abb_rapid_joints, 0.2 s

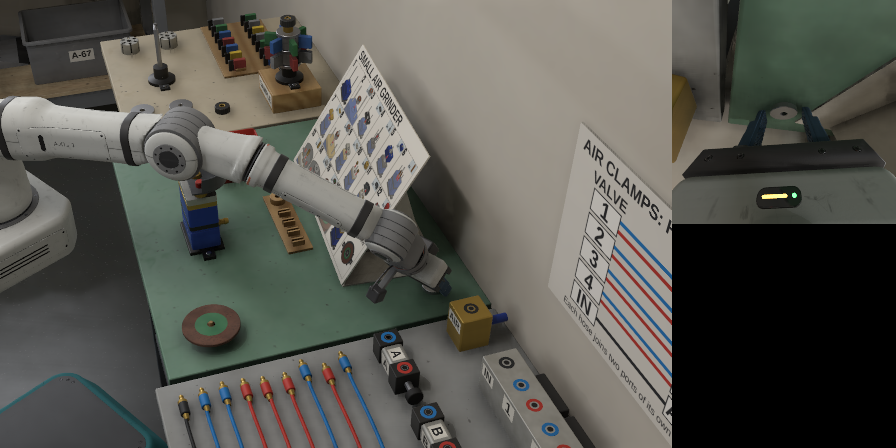R joints 64 78 35 38 56 -83, 520 -678 18, 57 0 -82, -1 100 -1, 51. Torso joints 544. Base. Camera -528 -1378 1128, 59 52 -62, 67 -74 1
MoveAbsJ [63.8,77.8,35.4,38.0,56.1,-83.1], vmax, fine, tool0;
g_MoveTo 50.6;
Set_torso [544.0];
Set_base [0.0,0.0,0.0];

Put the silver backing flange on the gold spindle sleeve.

MoveAbsJ [63.5,78.5,33.9,37.8,56.4,-82.4], vmax, fine, tool0;
Set_base [0.2,0.0,0.0];
